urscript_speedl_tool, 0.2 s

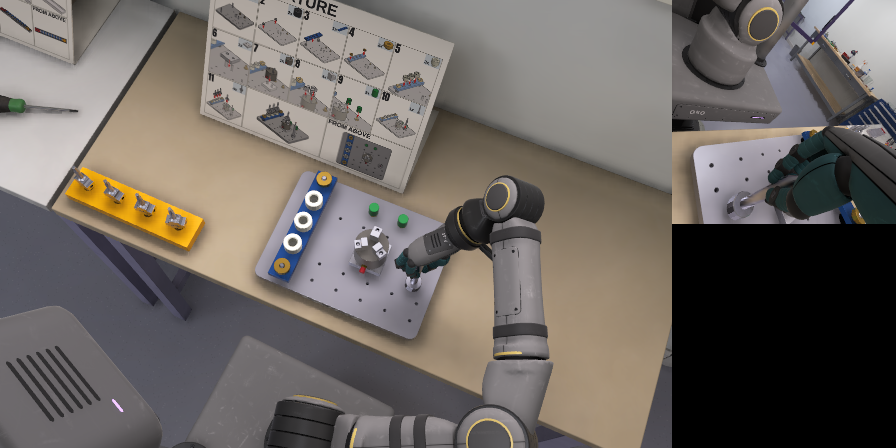R 142 1016 333, -1 100 -3, -99 -1 -16, 4, tips 11 33 104, 19 48 105, 5 51 104. Base. Camera 1126, 1 93 38, 100 -1 0

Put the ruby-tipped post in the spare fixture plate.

speedl(in_tool([-0.003, 0.000, 0.006, 0.00, 0.00, 0.00]), a=5)
rq_move(255)
set_thumb([0.000, 0.000, 0.000])
set_index([0.000, 0.000, 0.000])
set_middle([0.000, 0.000, 0.000])
set_base([0.000, 0.000, 0.00])
